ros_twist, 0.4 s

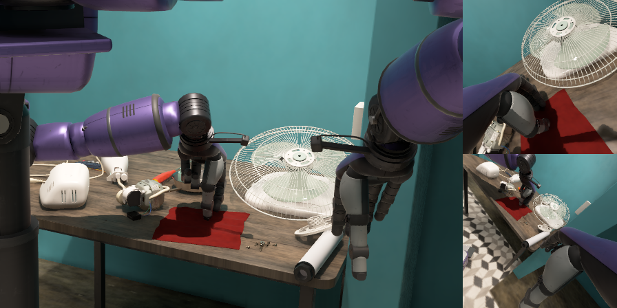R 657 -106 913, 0 0 -100, 42 91 0, 168, tips 26 -19 216, 37 182 218, 7 183 219, -22 184 213, -49 181 180. L 610 503 776, 0 -1 -100, -53 -85 1, 39, tips 26 -49 218, 41 -114 219, 11 -115 219, -17 -70 115, -37 -68 104. Camera -41 -1032 1406, 40 87 -27, 91 -41 5

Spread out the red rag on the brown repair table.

right_twist: {linear: {x: 0.000, y: 0.000, z: 0.000}, angular: {x: 0.00, y: 0.00, z: 0.00}}
right_gripper: {position: 0.168}
right_thumb: {thumb_x: 0.000, thumb_y: 0.000, thumb_z: 0.000}
right_index: {index_x: 0.000, index_y: 0.000, index_z: 0.000}
right_middle: {middle_x: 0.000, middle_y: 0.000, middle_z: 0.000}
right_ring: {ring_x: 0.000, ring_y: 0.000, ring_z: 0.000}
right_little: {little_x: 0.000, little_y: 0.000, little_z: 0.000}
left_twist: {linear: {x: 0.002, y: 0.000, z: -0.009}, angular: {x: 0.00, y: 0.00, z: 0.00}}
left_gripper: {position: 0.028}
left_thumb: {thumb_x: 0.000, thumb_y: -0.030, thumb_z: -0.005}
left_index: {index_x: -0.001, index_y: 0.011, index_z: -0.002}
left_middle: {middle_x: 0.000, middle_y: 0.012, middle_z: -0.003}
left_ring: {ring_x: -0.002, ring_y: 0.000, ring_z: -0.010}
left_little: {little_x: 0.002, little_y: -0.003, little_z: -0.010}
